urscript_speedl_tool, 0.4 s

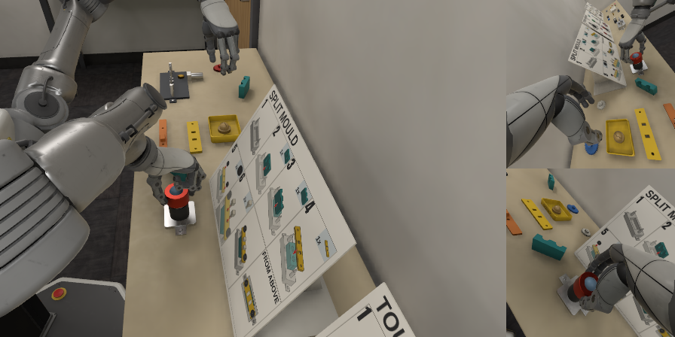R -142 549 538, -1 100 0, 82 1 57, 45, tips 13 18 134, 26 78 135, 7 79 136, -11 44 63. L -73 401 864, 0 100 0, -58 0 82, 58, tips 13 -14 134, 25 -88 135, 7 -88 135, -11 -44 71. Camera 625, 3 66 75, 100 -4 0

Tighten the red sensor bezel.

speedl(in_tool([-0.001, -0.001, 0.001, -0.01, 0.01, 1.48]), a=5) # right
rq_move(182) # right
set_thumb([0.000, 0.001, 0.000]) # right
set_index([0.000, 0.000, 0.000]) # right
set_middle([0.000, 0.000, 0.000]) # right
set_ring([0.000, 0.003, -0.007]) # right
speedl(in_tool([0.000, 0.000, 0.000, 0.00, 0.00, 0.00]), a=5) # left
rq_move(112) # left
set_thumb([0.000, 0.000, 0.000]) # left
set_index([0.000, 0.000, 0.000]) # left
set_middle([0.000, 0.000, 0.000]) # left
set_ring([0.000, 0.000, 0.000]) # left
